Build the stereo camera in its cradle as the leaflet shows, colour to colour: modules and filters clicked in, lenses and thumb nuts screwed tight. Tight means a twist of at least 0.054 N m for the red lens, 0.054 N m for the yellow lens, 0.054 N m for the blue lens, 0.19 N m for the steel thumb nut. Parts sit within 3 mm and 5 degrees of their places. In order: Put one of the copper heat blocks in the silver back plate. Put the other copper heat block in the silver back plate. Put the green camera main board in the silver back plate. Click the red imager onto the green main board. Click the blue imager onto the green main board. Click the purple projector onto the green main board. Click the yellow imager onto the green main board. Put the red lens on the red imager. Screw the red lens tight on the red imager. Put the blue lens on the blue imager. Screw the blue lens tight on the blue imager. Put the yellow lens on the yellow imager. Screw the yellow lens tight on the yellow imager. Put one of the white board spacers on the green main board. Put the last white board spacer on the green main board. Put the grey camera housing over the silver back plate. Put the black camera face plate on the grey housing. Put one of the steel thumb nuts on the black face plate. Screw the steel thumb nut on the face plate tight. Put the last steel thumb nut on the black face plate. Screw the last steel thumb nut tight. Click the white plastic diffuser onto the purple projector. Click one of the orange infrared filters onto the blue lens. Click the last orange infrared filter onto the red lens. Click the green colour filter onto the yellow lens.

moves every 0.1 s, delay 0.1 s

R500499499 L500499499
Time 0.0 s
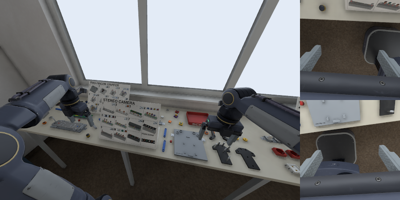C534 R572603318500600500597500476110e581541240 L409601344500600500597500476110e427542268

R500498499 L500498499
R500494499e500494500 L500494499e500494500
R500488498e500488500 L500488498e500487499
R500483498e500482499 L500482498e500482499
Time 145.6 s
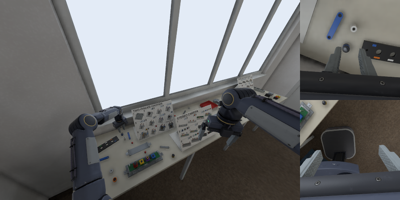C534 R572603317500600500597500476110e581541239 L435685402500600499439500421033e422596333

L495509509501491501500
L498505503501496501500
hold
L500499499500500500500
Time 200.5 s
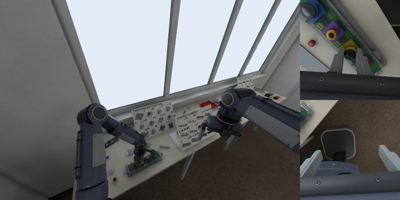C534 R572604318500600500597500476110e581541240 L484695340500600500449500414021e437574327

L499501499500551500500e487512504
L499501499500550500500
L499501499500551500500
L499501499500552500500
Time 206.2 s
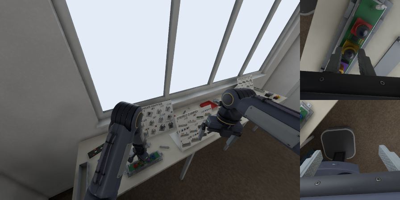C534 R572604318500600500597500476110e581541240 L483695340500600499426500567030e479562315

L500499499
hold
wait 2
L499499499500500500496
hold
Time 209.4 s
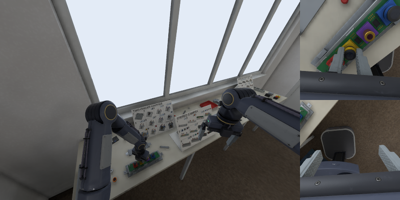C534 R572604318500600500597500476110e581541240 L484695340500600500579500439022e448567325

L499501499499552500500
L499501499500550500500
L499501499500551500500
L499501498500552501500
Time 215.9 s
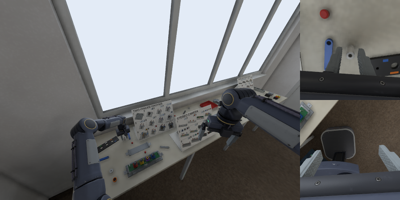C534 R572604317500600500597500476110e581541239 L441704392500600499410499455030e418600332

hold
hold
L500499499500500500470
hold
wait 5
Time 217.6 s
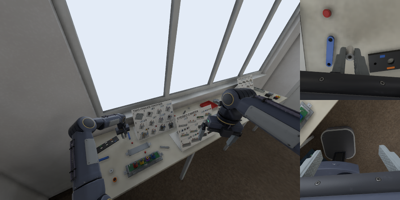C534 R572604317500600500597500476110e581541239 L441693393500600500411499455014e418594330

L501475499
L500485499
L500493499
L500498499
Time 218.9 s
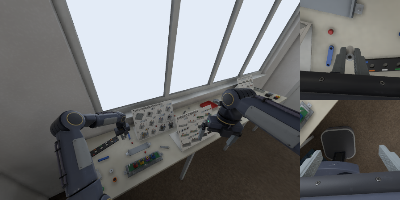C534 R572604317500600500597500476110e581541240 L448679373500600500419500442014e416574318

L522485448499476499500
L522489448499472500500
L522492447499473500500
L520495448499477500500
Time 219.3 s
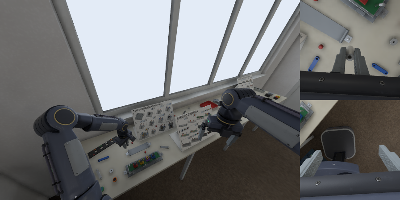C534 R572604318500600500597500476110e581541240 L458674350500600500446500416014e421560308

L517497452500482500500
L514498460500489500500
L510500469499493500500
L506502480499496500500
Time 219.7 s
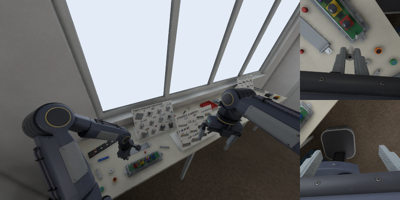C534 R572604318500600500597500476110e581541240 L464673333500600500464500407014e425554302

L503502490
L501500497
hold
hold
hold
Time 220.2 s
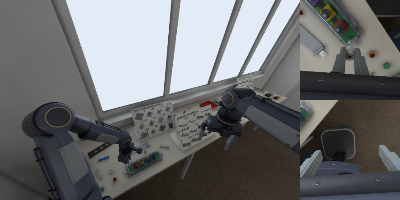C534 R572604318500600500597500476110e581541240 L464674330500600499466499406014e426554302

hold
hold
L499500499
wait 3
L500508499
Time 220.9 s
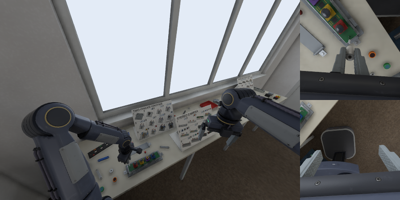C534 R572604318500600500597500476110e581541240 L464674330500600499466499406014e426554301

L500517499
L500518499
L499514499
L500511499
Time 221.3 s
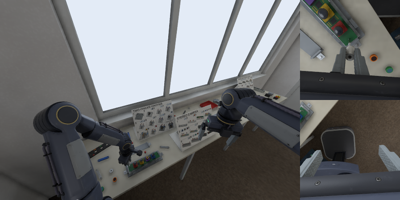C534 R572604318500600500597500476110e581541240 L464681330500600499466499406014e427557308

L500508499
hold
hold
hold
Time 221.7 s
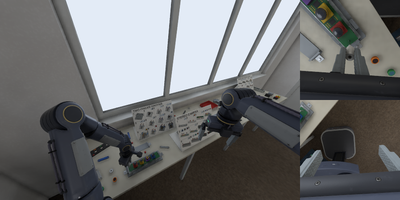C534 R572604318500600500597500476110e581541240 L464684330500600499466499406014e428559310

L500509499
L500518499
L500523499
L500523499e506516519
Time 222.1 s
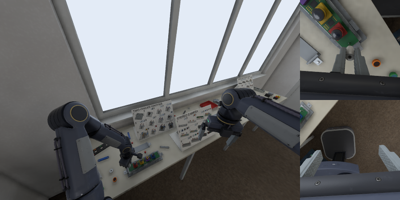C534 R572604318500600500597500476110e581541240 L464690330500600499465499406014e430562315

L500518499
L499510499
L500505499
hold
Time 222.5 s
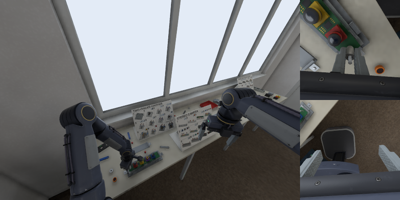C534 R572603318500600500597500476110e581541240 L464696330500600499466499406014e432566320

hold
L500500499500500500515
L500500499500500500509
hold
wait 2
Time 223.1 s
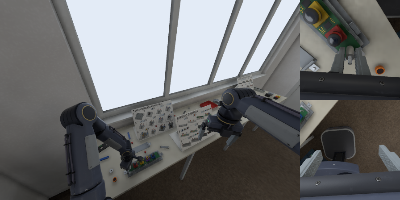C534 R572604318500600500597500476110e581541240 L464696330500600499466499406029e432566320

hold
hold
hold
L500487499500500500503
L500474499
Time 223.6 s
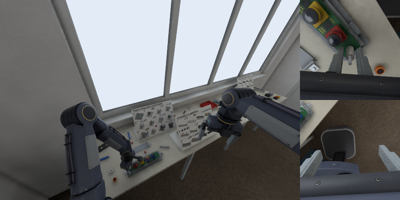C534 R572603318500600500597500476110e581541240 L464695330500600499466499406023e431565318

L500470499
L501472503
L505477516
L510484531
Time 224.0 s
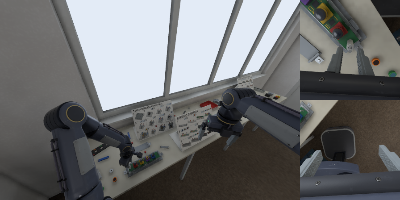C534 R572603318500600500597500476110e581541240 L465683332500600500466499406026e427559310

L516490543
L520493551
L522496555
L524497555
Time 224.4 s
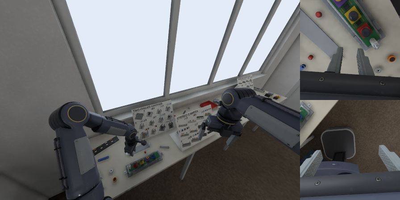C534 R572604318500600500597500476110e581541240 L472679352500600499466499406026e431566318

L528497553
L530496551
L531492549
L531488547
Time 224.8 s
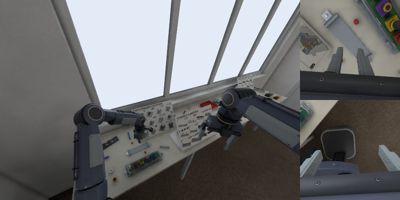C534 R572603317500600500597500476110e581541239 L485677375500600498466498406026e441577330

L528485544
L523484541
L514488531
L508492521
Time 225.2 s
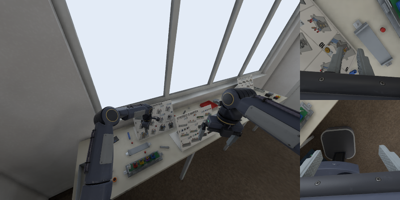C534 R572604317500600500597500476110e581541239 L496671394500600499466499406026e452586336

L503496510
hold
hold
hold
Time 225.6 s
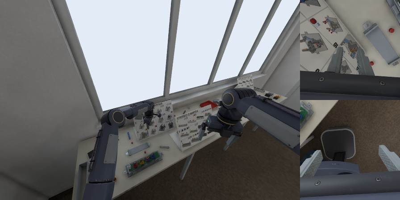C534 R572603317500600500597500476110e581541239 L497670398500600499466499406026e454588337

hold
B502497501
B506492502
B510486503
B514481503
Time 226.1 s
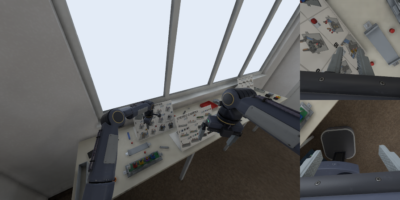C534 R572603318500600500597500476110e583541240 L498670398500600499466499406026e456588338

B518476505
B521471506
B525466507
B528461508
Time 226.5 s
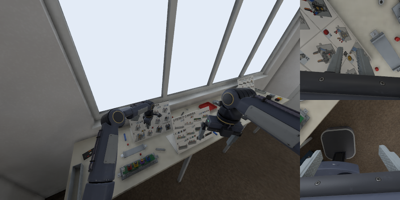C534 R572603318500600500597500476110e584541241 L498670398500600499466499406026e457588338

B531456509
B533454509
B536451510
B538449511
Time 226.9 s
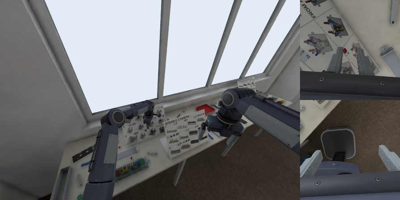C534 R572603318500600500597500476110e584541241 L497670398500600499466499406026e457588338

B540446511
B541445511
B543442512
B542443512
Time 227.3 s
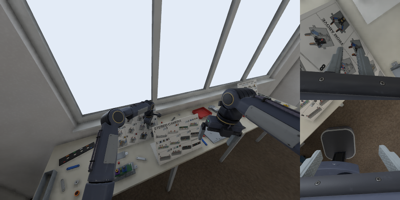C534 R572603318500600500597500476110e585541241 L497670398500600499466499406026e458588338

B542443512
B542442512
B541443511
B541445511
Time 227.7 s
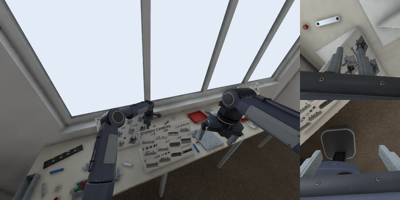C534 R572603317500600500597500476110e585541241 L497670398500600499466499406026e458588338

B539448511
B536450510
B533454509
B531458509
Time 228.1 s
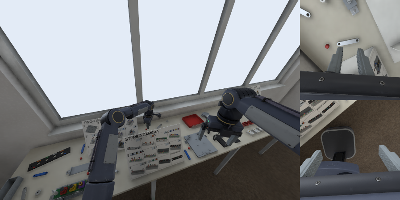C534 R572604317500600500597500476110e583541240 L497670398500600499466499406026e456587337

B528461508
B526465507
B522470507
B518475506
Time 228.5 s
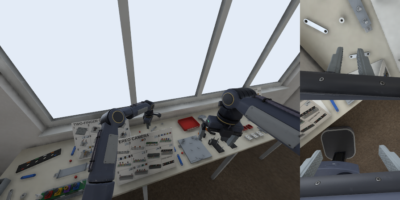C534 R572604317500600500597500476110e582541240 L497670398500600499466499406026e455587337

B514480504
B510486502
B506492501
hold
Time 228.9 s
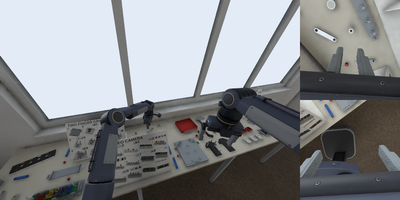C534 R572604317500600500597500476110e581541239 L497670398500600499466499406026e454587337

hold
hold
hold
hold
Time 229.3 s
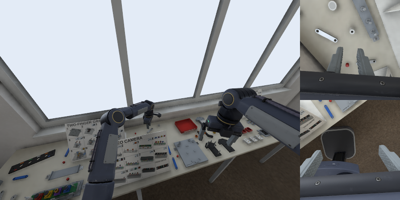C534 R572603317500600500597500476110e581541239 L497670398500600499466499406026e454588337

L502508498
L503518497501500500500
L503528497
L502532498
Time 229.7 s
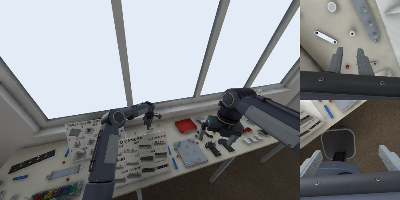C534 R572603317500600500597500476110e581541239 L498675397500600500466500406026e455591338

L501526499
L500517499
L500508499
hold
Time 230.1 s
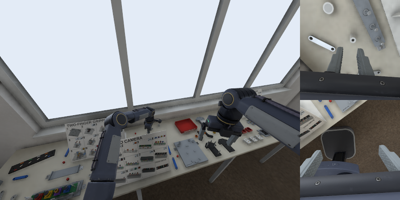C534 R572603317500600500597500476110e581541239 L499686397500600500466500406026e456595340

L499499499
hold
L500501499
L500510497
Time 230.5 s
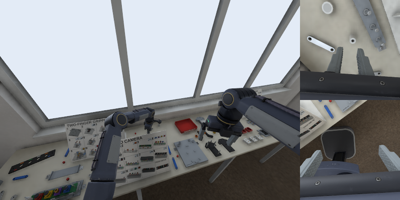C534 R572603317500600500597500476110e581541239 L499686397500600500466500406026e456595340

L501521494
L500529494
L500532495
L500526497
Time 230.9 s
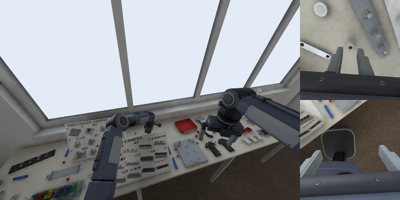C534 R572603317500600500597500476110e581541239 L499698395500600500466500406026e457601341

L500518499
L500509499
hold
hold
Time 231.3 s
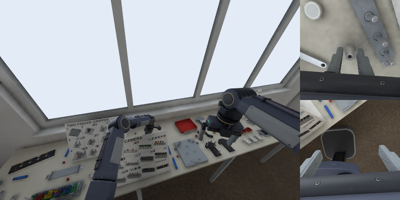C534 R572603317500600500597500476110e581541239 L499704395500600500466500406026e458604342

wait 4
L500498499
hold
hold
hold
L499499499500500500473
hold
hold
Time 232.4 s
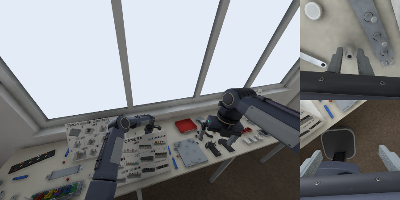C534 R572603317500600500597500476110e581541239 L499703395500600500466500406026e458604342

hold
hold
hold
L500494499
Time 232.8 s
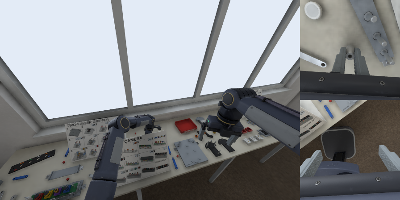C534 R572603317500600500597500476110e581541239 L499703395500600500466500406014e458604342

L500485499
L500474499
L499465499
L500466499
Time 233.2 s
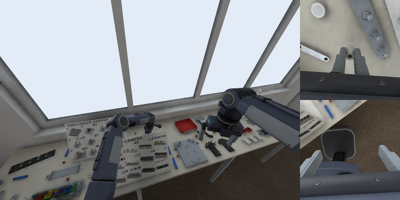C534 R572603317500600500597500476110e581541239 L499693395500600500466500406014e456597340

L500474499
L500485499
hold
hold
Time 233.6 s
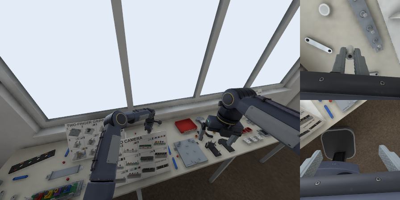C534 R572603317500600500597500476110e581541239 L499686395500600500466500406014e456593339

hold
L500489495
L502476489
L504462483e492475490
